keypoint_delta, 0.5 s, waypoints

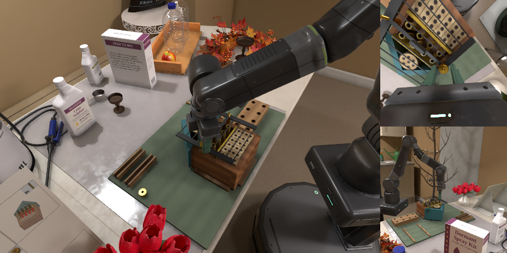R 27 512 417, 0 100 0, 25 0 -97, 34. Camera 671, -2 73 69, 100 2 0

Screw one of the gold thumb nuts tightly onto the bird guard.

R500501500466499473535499527
